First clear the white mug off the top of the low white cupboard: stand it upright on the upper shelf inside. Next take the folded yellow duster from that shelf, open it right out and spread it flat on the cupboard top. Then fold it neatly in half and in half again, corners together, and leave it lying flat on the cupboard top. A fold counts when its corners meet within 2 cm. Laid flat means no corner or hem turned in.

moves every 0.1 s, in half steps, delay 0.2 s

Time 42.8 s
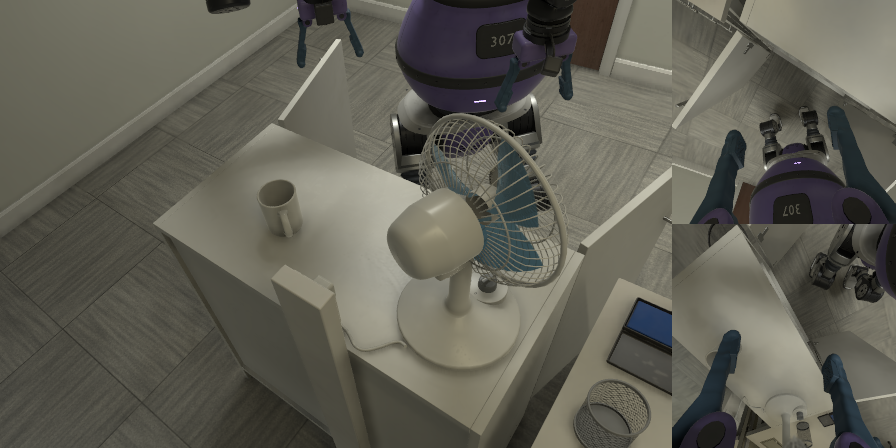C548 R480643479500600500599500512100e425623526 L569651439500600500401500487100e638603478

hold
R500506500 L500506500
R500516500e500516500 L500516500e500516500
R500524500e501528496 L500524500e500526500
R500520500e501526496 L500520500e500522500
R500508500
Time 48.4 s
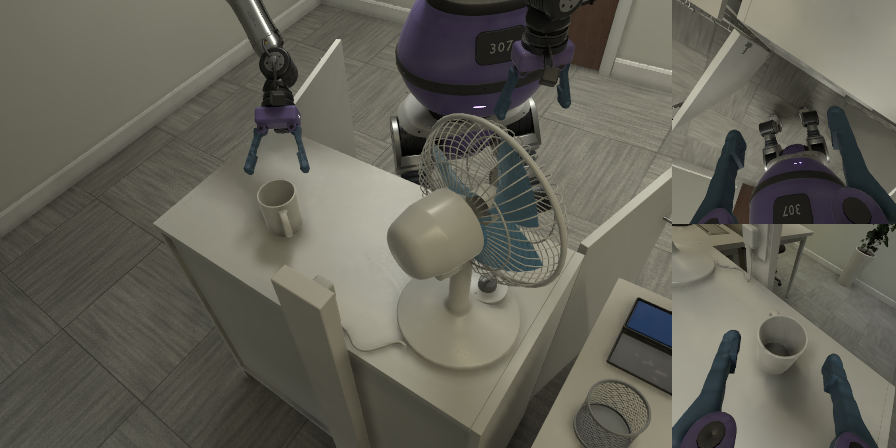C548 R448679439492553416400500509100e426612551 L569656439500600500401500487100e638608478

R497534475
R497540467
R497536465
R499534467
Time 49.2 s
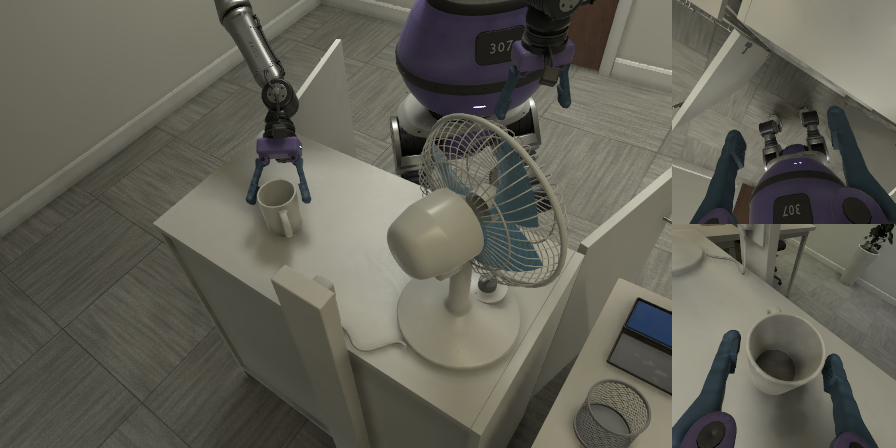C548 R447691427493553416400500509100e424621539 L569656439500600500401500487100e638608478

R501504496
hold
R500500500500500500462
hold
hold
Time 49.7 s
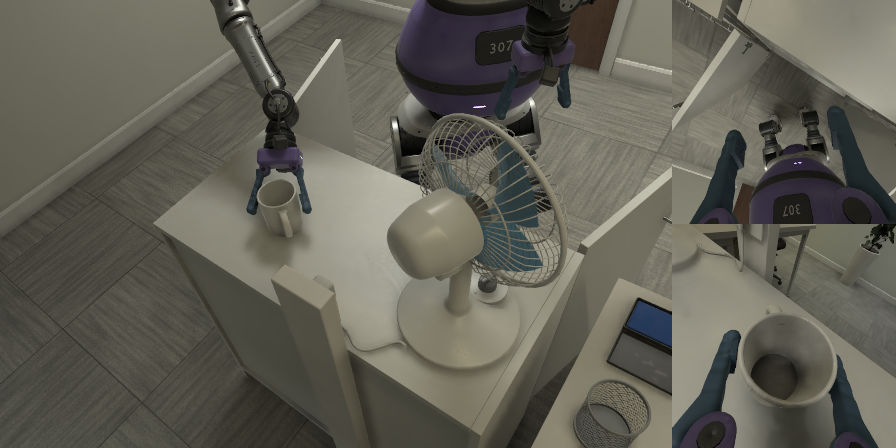C548 R447694425492553416400500509100e424625535 L569656439500600500401500487100e638608478

hold
hold
hold
R500496500
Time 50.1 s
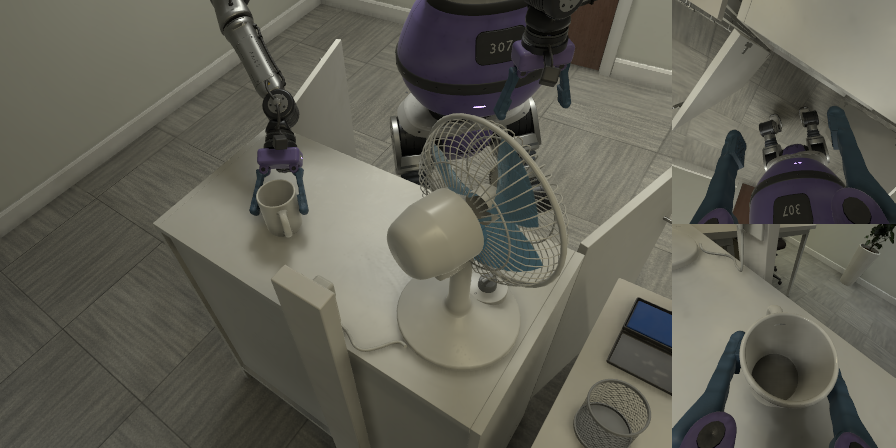C548 R447694425492553416400500509087e424625535 L569656438500600500401500487100e638608478

R500482500
R500466500
R500464500
R500468500
R500480500
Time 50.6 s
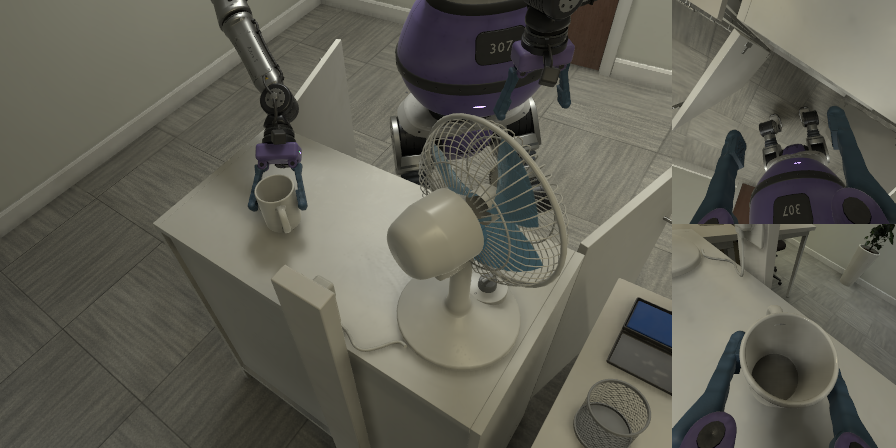C548 R447689425492553416400500509087e424623537 L569656439500600500401500487100e638608478

hold
hold
hold
R528496502500494500500
R558494504500486500500
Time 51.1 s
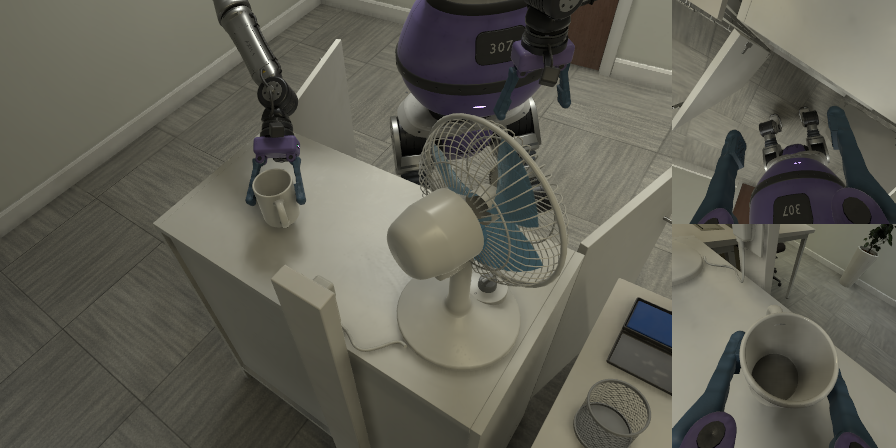C548 R447686425493553416400500509087e424622538 L569656438500600500401500487100e638608478

R584494506500480502500
R602492506500476500500
R610490506500472498500
R610490506500472500500
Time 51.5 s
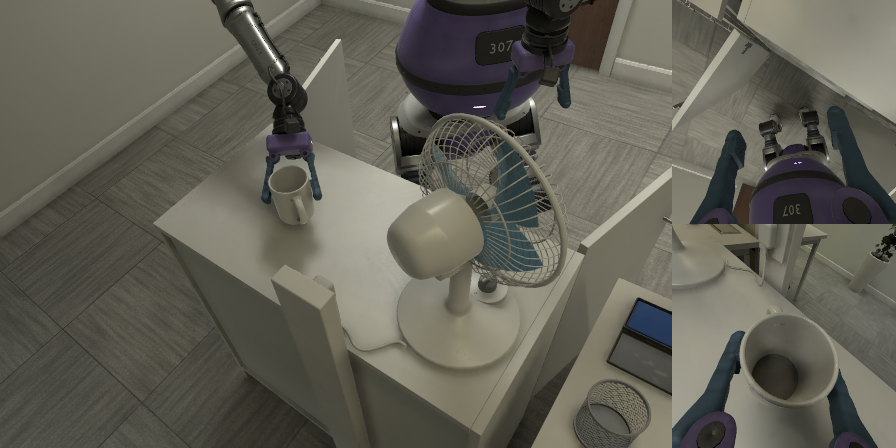C548 R458686425500553415400500500087e424623536 L569656438500600500401500487100e638608478

R612492506498472500500
R612492508498472500500
R614490508500472500500
R612490508500472500500
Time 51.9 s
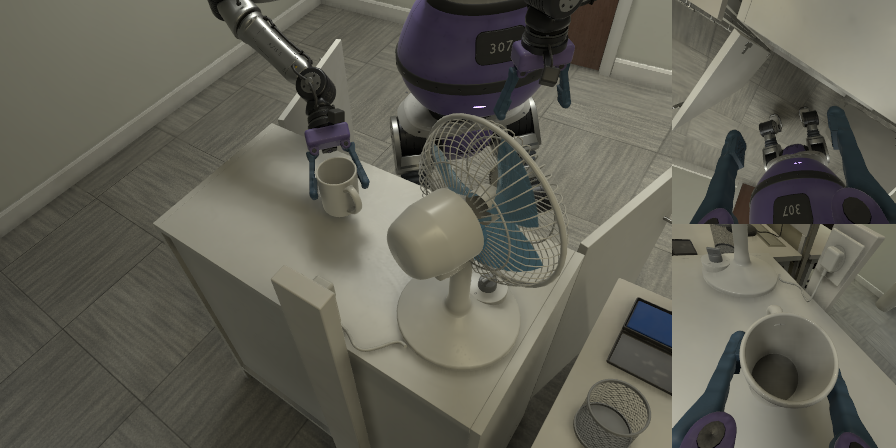C548 R483684426518553417402500479087e425628530 L569656438500600500401500487100e638608478

R612490508500472498500
R612490508500472498500e523536441
R612490508500472500500
R612488508500472500500
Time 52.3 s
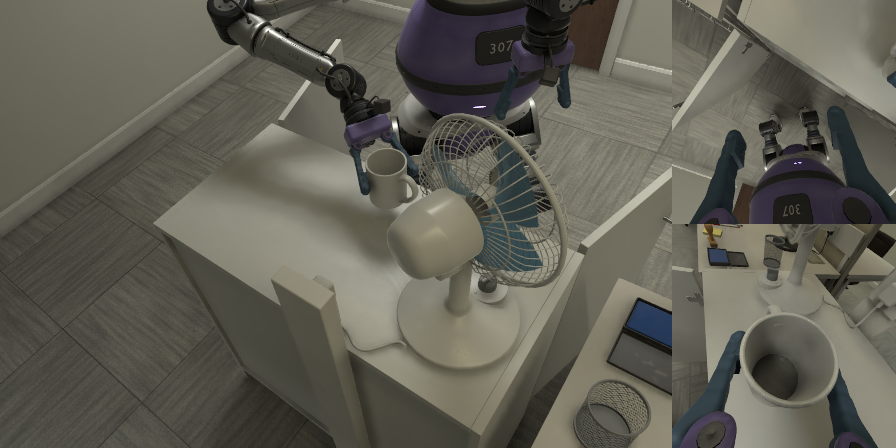C548 R511682428537553424410500456087e429639516 L569656438500600500401500487100e638608478

R610492510500472500500
R610490510500472500500
R610490510500472500500
R610490508500472498500
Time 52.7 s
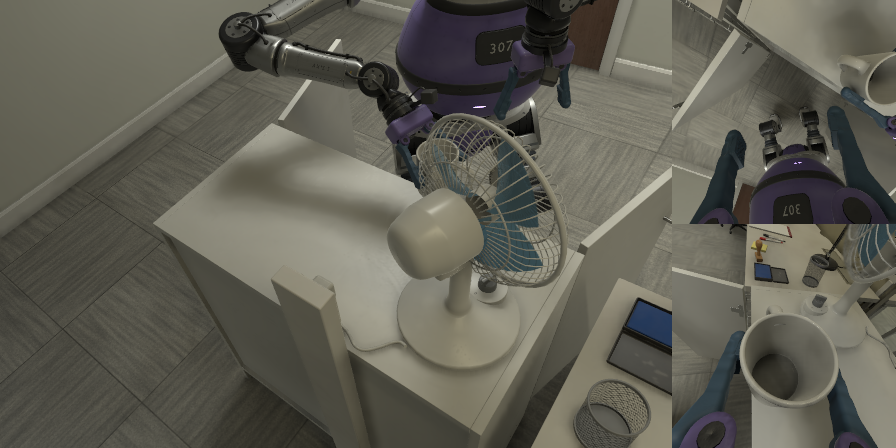C548 R536680429552553433421500438087e437647501 L569656438500600500401500487100e638608478

R610490510500472498500
R610490510500472500500
R609496512500472500500
R607504515500472500500
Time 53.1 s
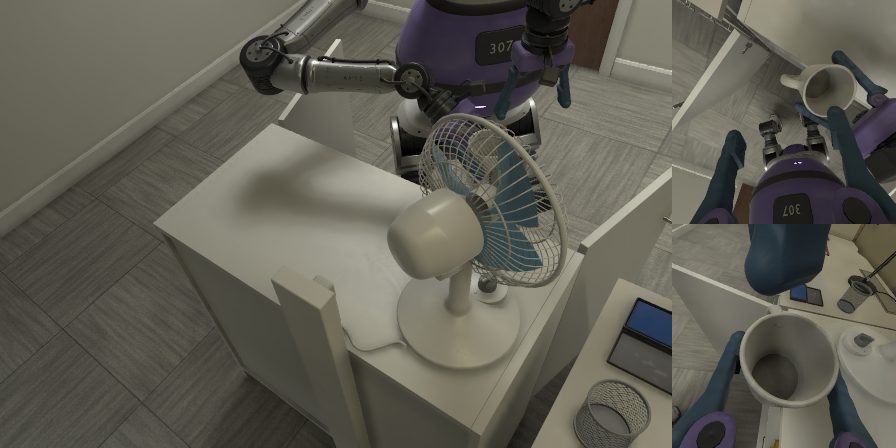C548 R561678431565553446437500423087e451651485 L569656438500600500401500487100e638608478

R598524522498478498500
R589546529500482498500
R574566535500486500500
R561578537500490500500
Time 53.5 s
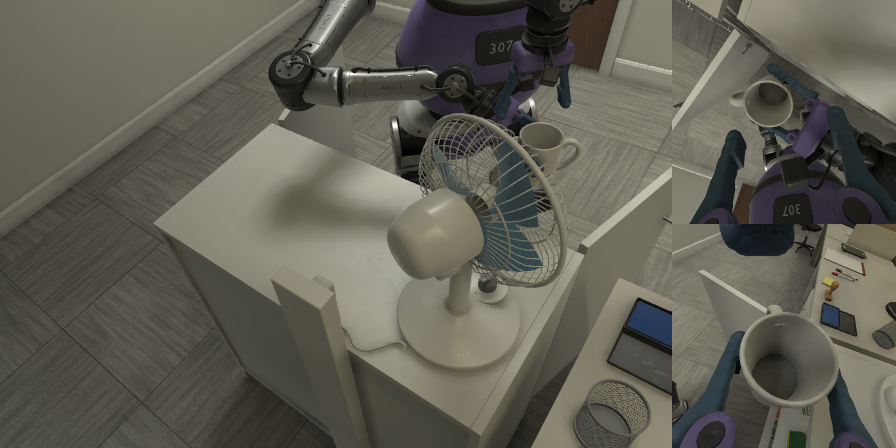C548 R581681434574553458451500413087e463654477 L569656438500600500401500487100e638608478

R557584538500492498500
R557586540500492498500
R557586540500492500500
R555584540500492500500
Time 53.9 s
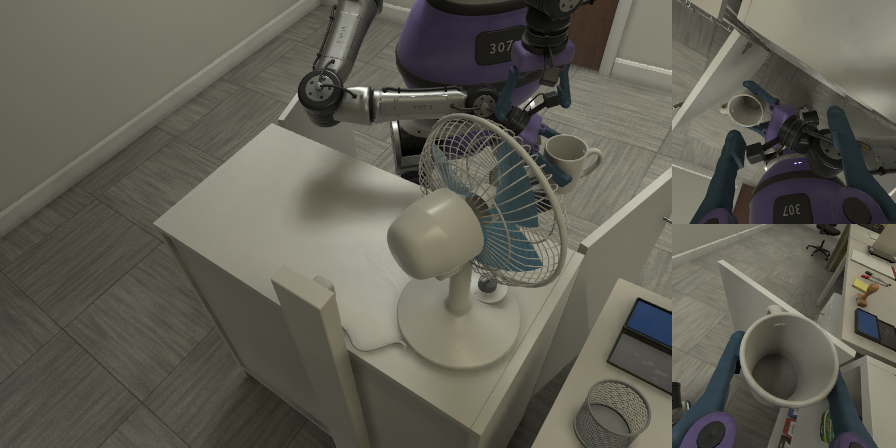C548 R597697442577553465459500409087e475665475 L569656438500600500401500487100e638608478

R555584540500492500500e554554520
R555586540500490500500e555550522
R557586540500490500500e559534512
R555584540502492500500
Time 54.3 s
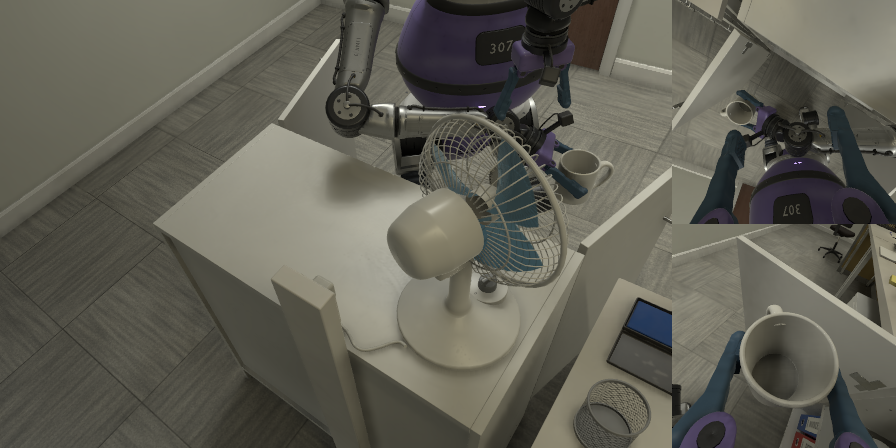C548 R612718451580553471467500406087e490679479 L569656438500600500401500487100e638608478

R553580538502492500500
R548576535500492500500
R536558527500494500500
R523540520
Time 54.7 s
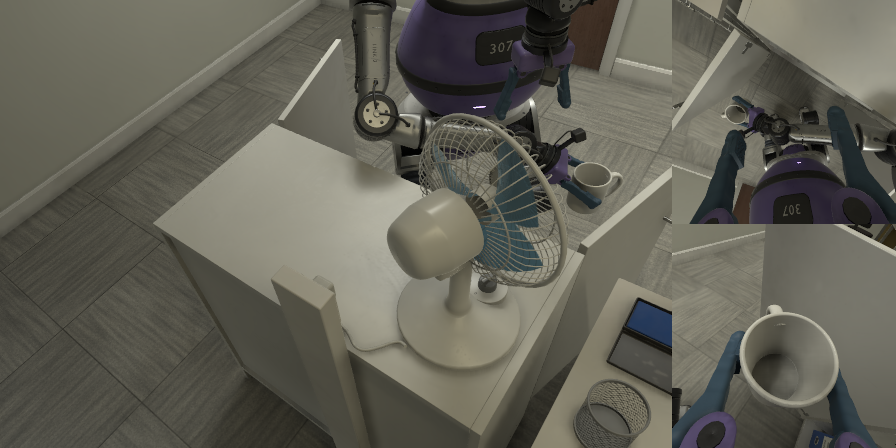C548 R623734459582553477473500404087e501684481 L569656438500600500401500487100e638608478

R509520509
hold
hold
R500498500
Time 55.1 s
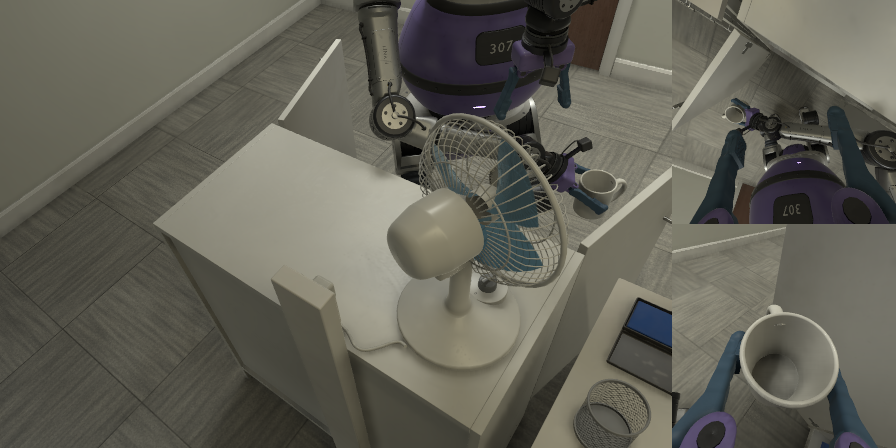C548 R629744463582553479475500403087e508688485 L569656438500600500401500487100e638608478

hold
R487506494500504500500
R462520484500514500500
R439532477500524500500
R421540473500530500500
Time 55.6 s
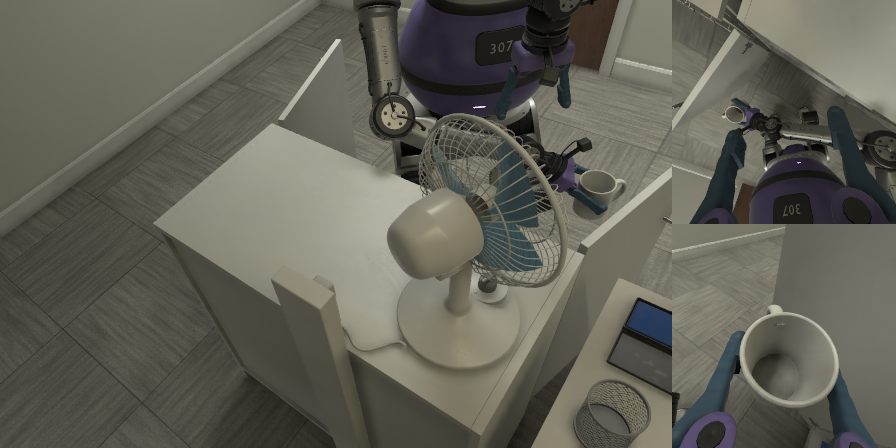C548 R627745462581553477473500404087e505691487 L569656438500600500401500487100e638608478

R410546467500534500500e449556592
R406548464498536498500
R406548464498536500500
R406548466500536500500
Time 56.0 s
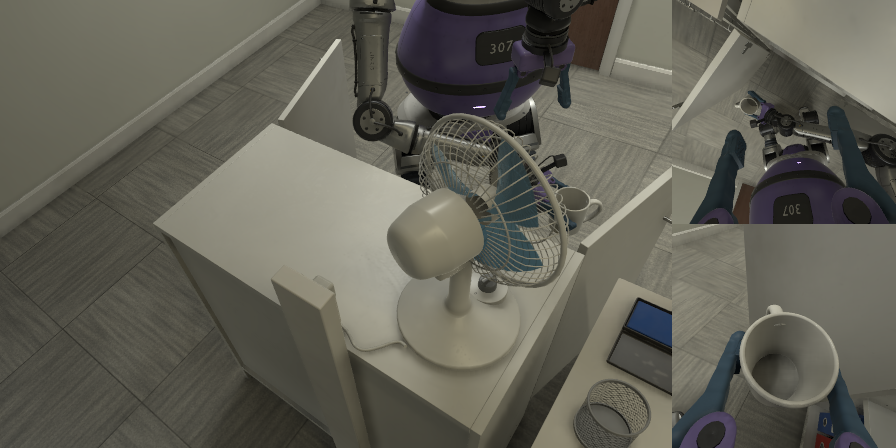C548 R612753456575553462454500411087e497699500 L569656438500600500401500487100e638608478

R406546464500536500500
R404542462500536500500
R405532460500538500500
R404522454500538500500e513514564
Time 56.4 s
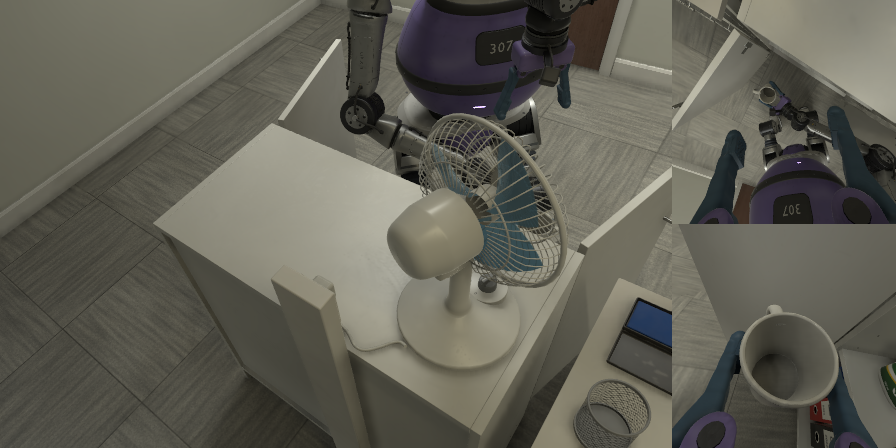C548 R588764447560553441430500429087e491708523 L569656438500600500401500487100e638608478

R404510448498536500500
R405502444498536500500
R405500442500536500500
R407498442500536500500
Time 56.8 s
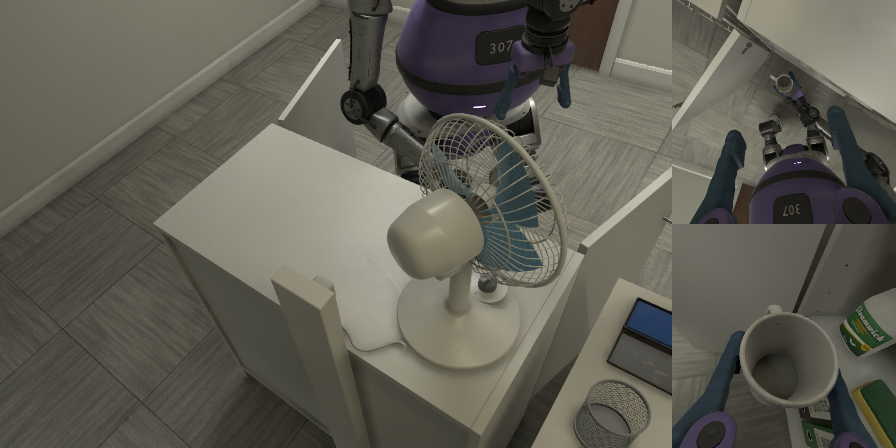C548 R566769437542553426413500451087e493710533 L569656438500600500401500487100e638608478

R405498444500536500500
R407498444500536500500e528504502
R407498442500536500500
R405498444500536500500
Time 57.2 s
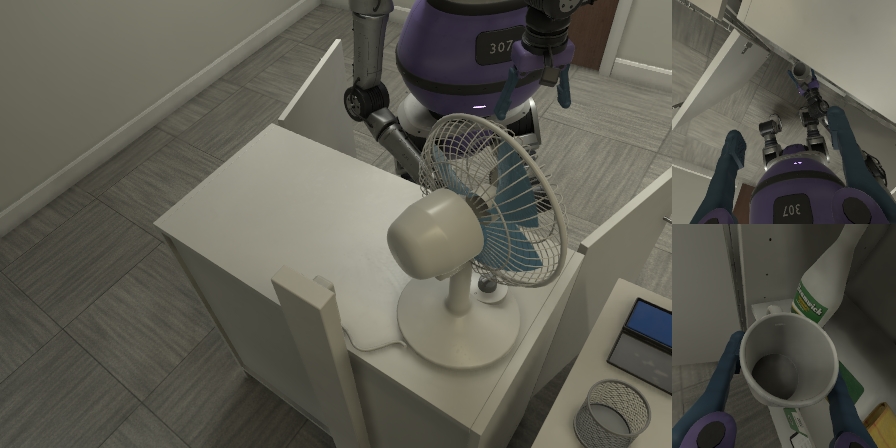C548 R547769426523553419404500473087e495710534 L569656438500600500401500487100e638608478

R407496444498536500500
R407498444498536500500
R409500445500534500500
R409502443500534500500e530490444
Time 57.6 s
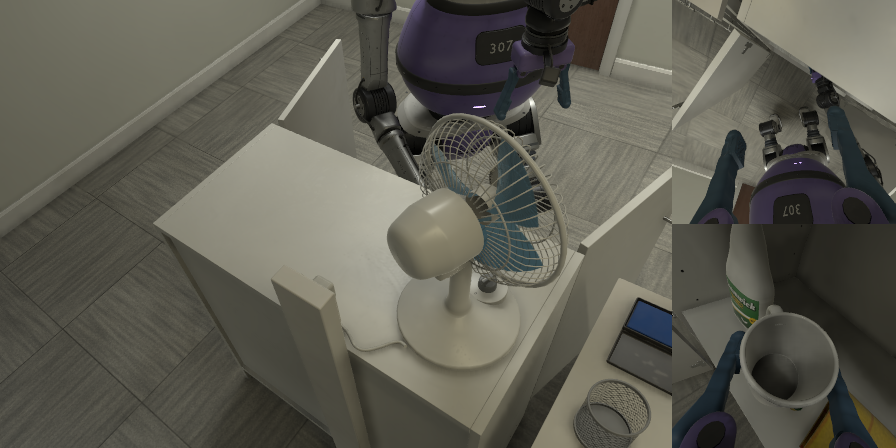C548 R526769414500553415400500500087e500710531 L569656438500600500401500487100e638608478

R421512442500530500500e534484432
R445530444500520500500e524474415
R468536455500510500500e512470417
R488534472e503472434
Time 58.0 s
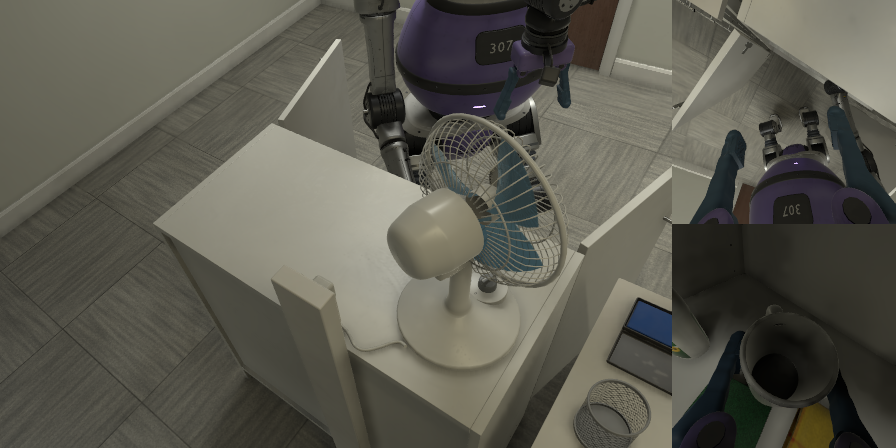C548 R506771402479553418403500524087e506708519 L569656438500600500401500487100e638608478

R498530488e499476447
R503530494e499476451
R500522498
hold
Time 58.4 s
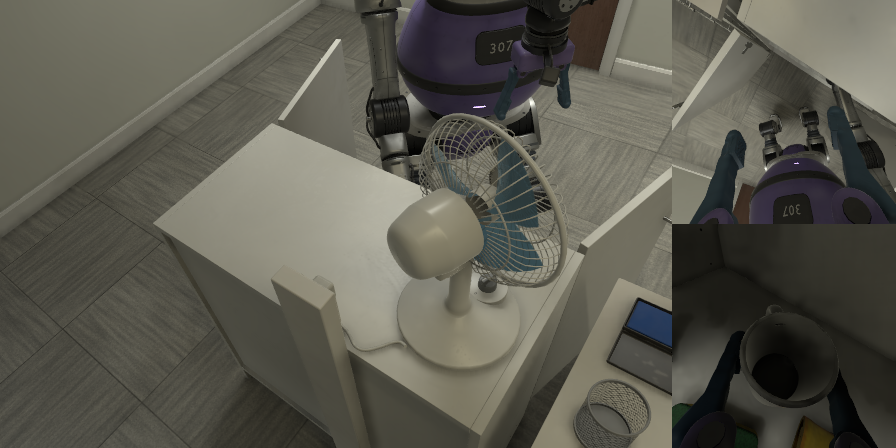C548 R501780395476553419404500529087e507700501 L569656438500600500401500487100e638608478

R500502500
hold
hold
R500504500500502500513
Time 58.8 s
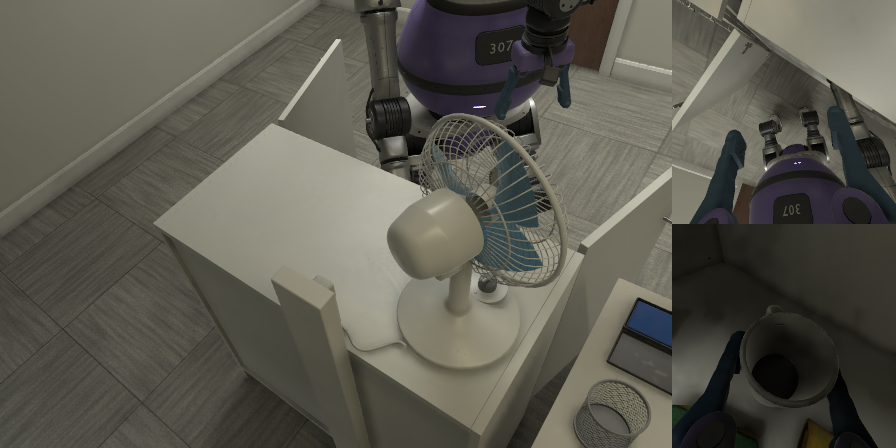C548 R501782395476553419404500529087e507699499 L569656439500600500401500487100e638608478

hold
R500502500
hold
R507494511
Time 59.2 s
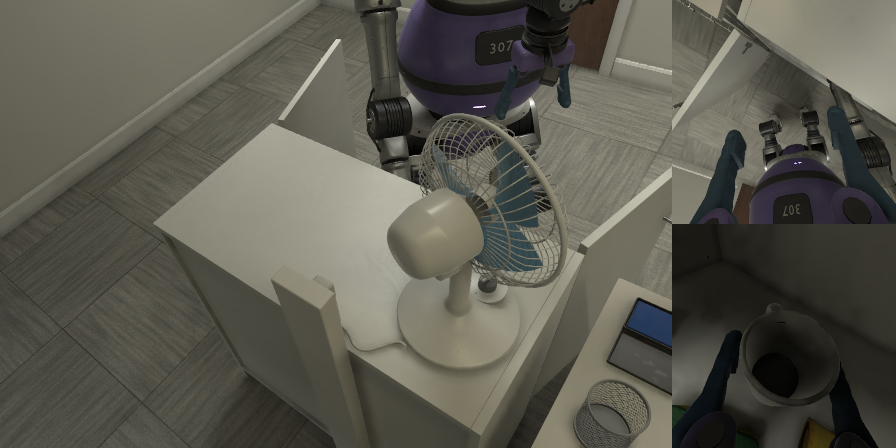C548 R501782395475553419404500529100e507699498 L569656438500600500401500487100e638608478

R512484526
R510474540
R509464552
R513460566500500500493
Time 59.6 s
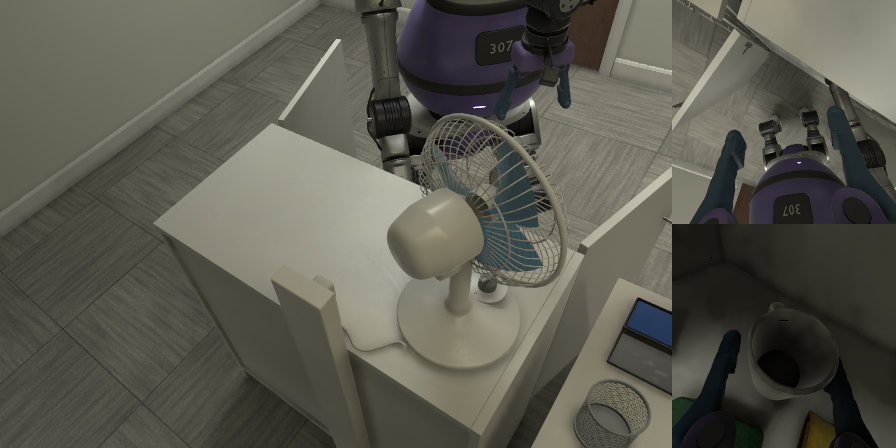C548 R503781398475553419404500529100e508703506 L569656438500600500401500487100e638608478

R509466582504506499500
R499478593511516495484
R492492598515524492500
R485500603520530491490e499504575
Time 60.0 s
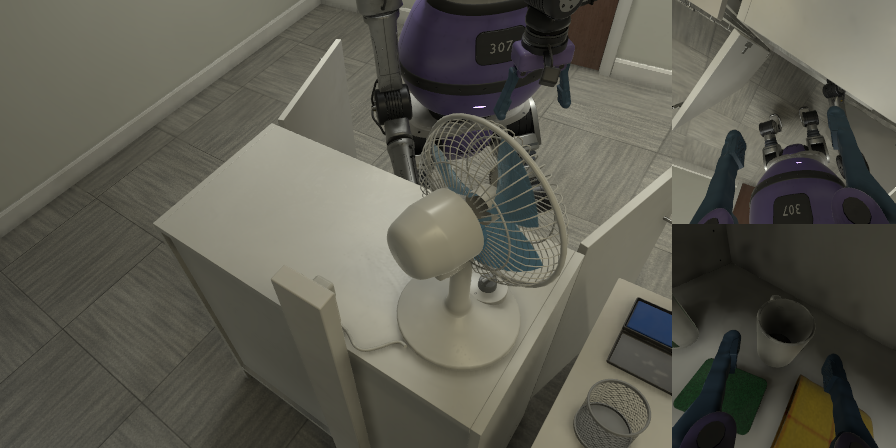C548 R505773412474555420405500531099e511710529 L569656439500600500401500487100e638608478

R483502605520530491500e496500568
R484504601520528491495e501496563
R486504585517524492500e503494549
R489502561513520496500e495496534
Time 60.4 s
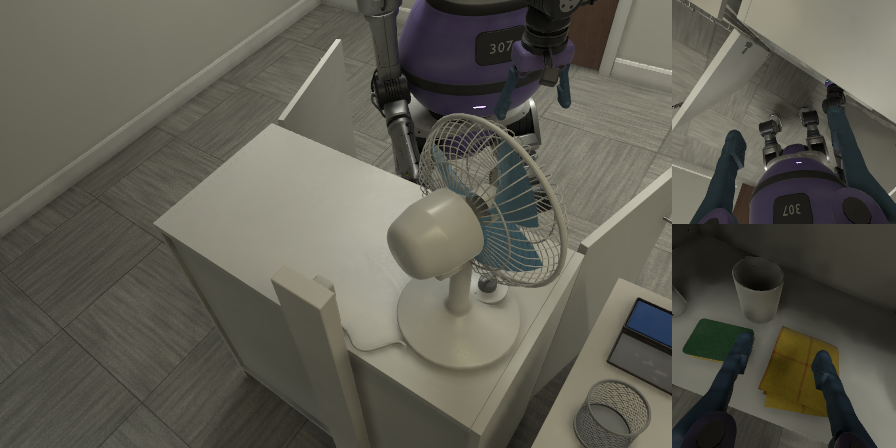C548 R501772437463568437414501552071e512711550 L569656439500600500401500487100e638608478

R495502536507512497500e492498517
R498502514
hold
hold
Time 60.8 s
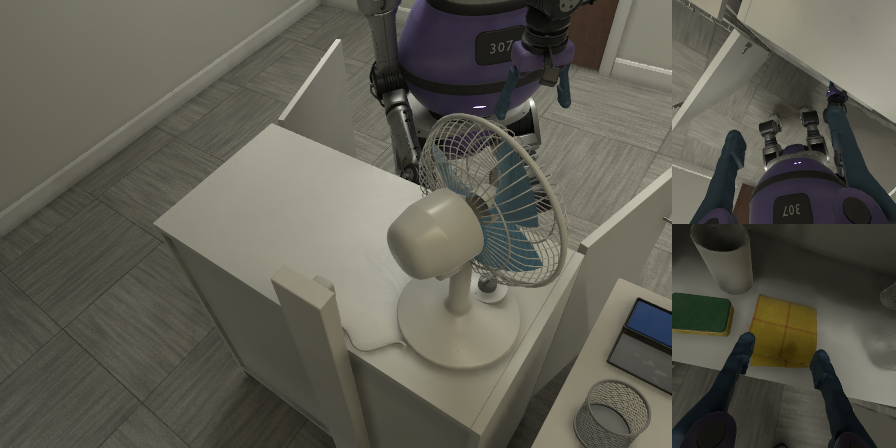C548 R500773449459574447421500561070e511710555 L569656439500600500401500487100e638608478

R489518494509500495491
R475536490516500488481
R469544488520500485500
R471546488520500485488
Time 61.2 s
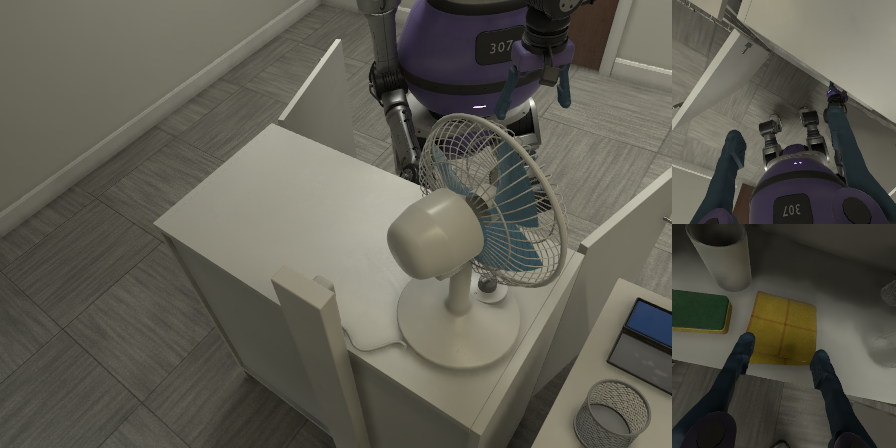C548 R499774449460576449421500561070e510710553 L569656439500600500401500487100e638608478

R479542491514500488500
R488538496507500493500
R496536499
R500532500500500500490
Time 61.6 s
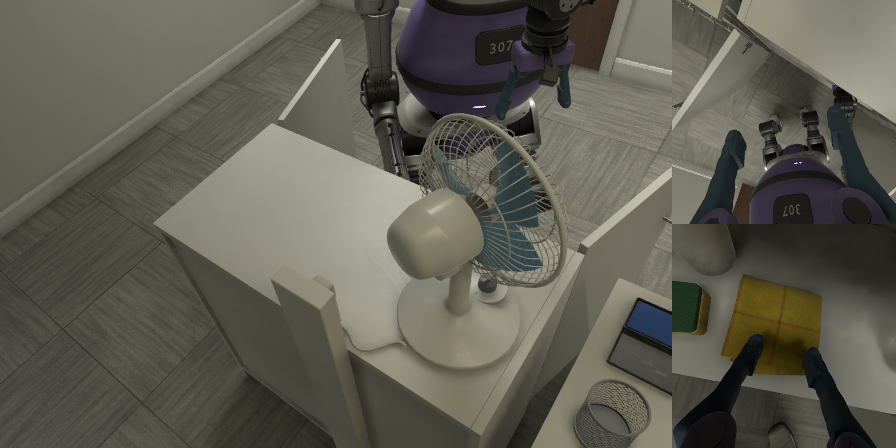C548 R492785446469586460421500561050e504711543 L569656438500600500401500487100e638608478

R500518498
R500508500500500500490
R500504502500500500490
R500504502500500500490
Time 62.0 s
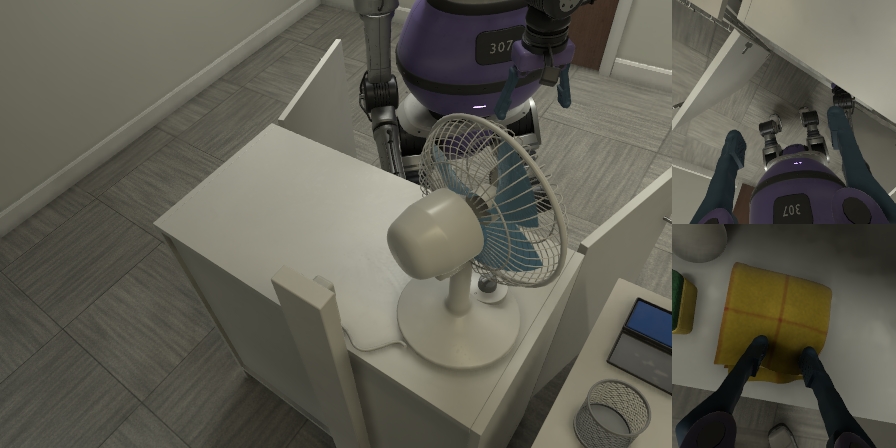C548 R492790445469586460421500561036e504711541 L569656439500600500401500487100e638608478

R500504502502500500490
R500504502502500500490
R500504502500500500490
R500504502500500500492
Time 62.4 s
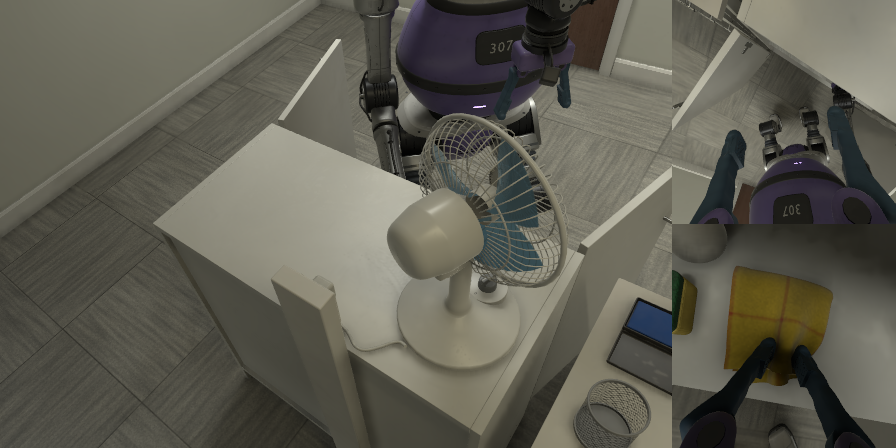C548 R492790445469586460421500561022e504711541 L569656439500600500401500487100e638608478

R500502502500500500492
R500502502500500500493
R500504502500500500493
R502500502500500500493
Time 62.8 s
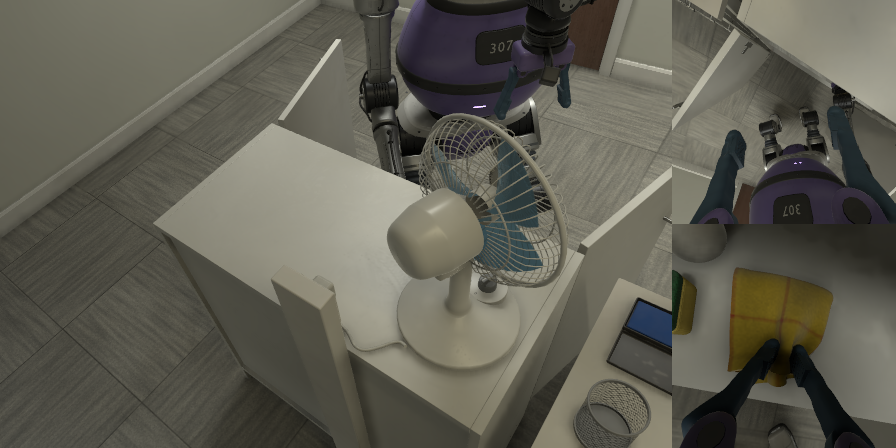C548 R492790445469586460421500561014e504711541 L569656439500600500401500487100e638608478

R503484505
R505464509e507500521
R505452509
R505450507
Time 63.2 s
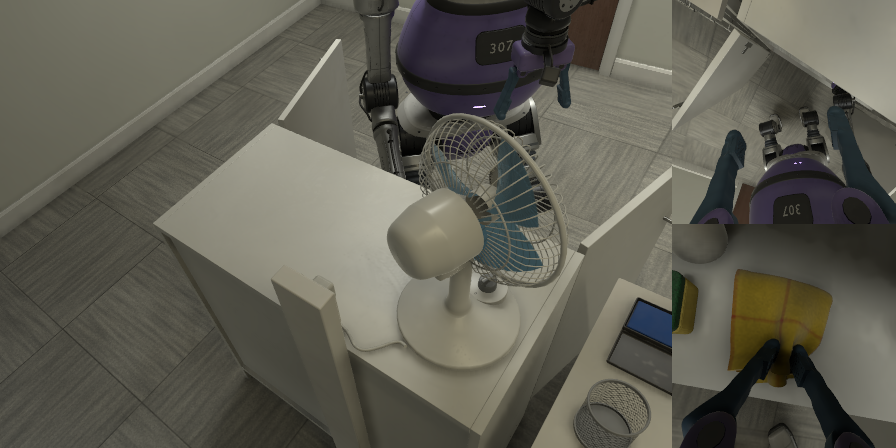C548 R492789446469586460421500561013e503711542 L569656438500600500401500487100e638608478

R503456505
R504462503
R502480502
hold
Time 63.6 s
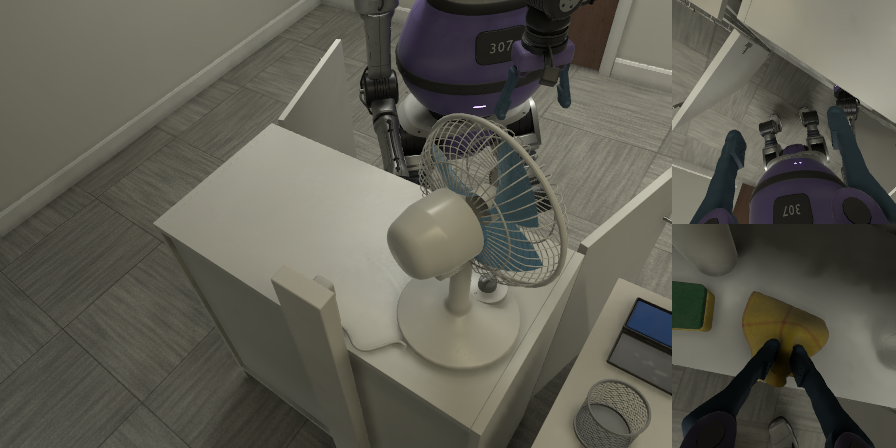C548 R494778448469586460421500561013e504711547 L569656438500600500401500487100e638608478

R500500500
hold
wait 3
R520490519498490502500
R540480542493480503500
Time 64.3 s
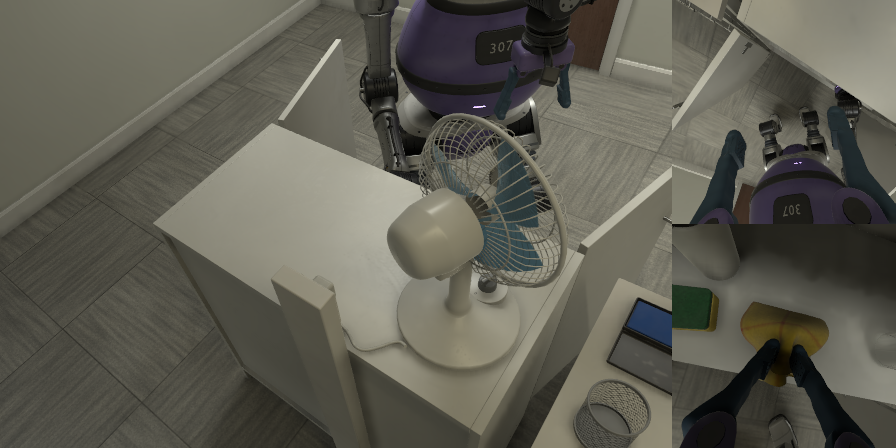C548 R494776448469586460421500561013e504711548 L569656439500600500401500487100e638608478

R556474559489472505500e498488585
R566470564489468505500e497480591
R570468560489466507500
R570468550487464506500
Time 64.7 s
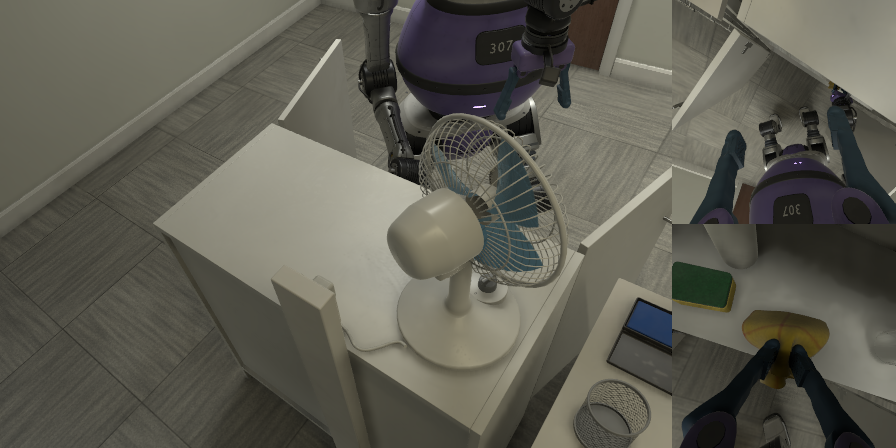C548 R503771458474583451412501548013e503708564 L569656438500600500401500487100e638608478

R565470525484466502500
R559470498482466497500
R558470476482466495500
R557470466482466495500e472504484
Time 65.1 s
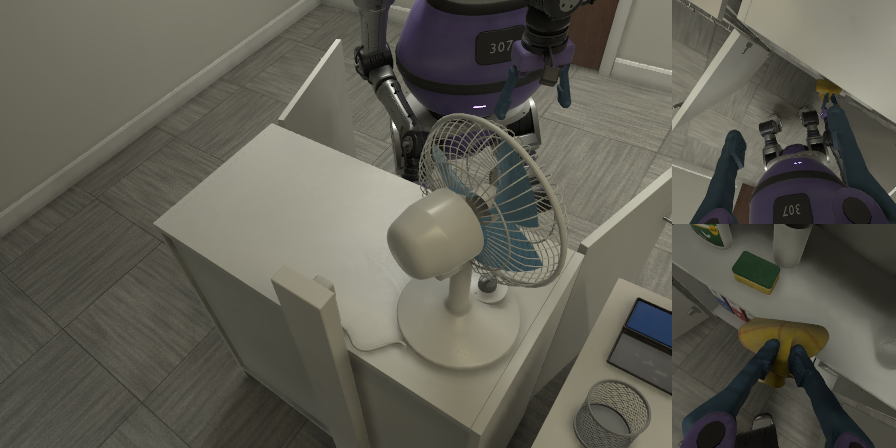C548 R517765466484577439404501527012e501705574 L569656439500600500401500487100e638608478

R558468462480468495500e473506476
R560468462480468495500e466506469
R558470464480466495500e461506460
R558468464480466495500
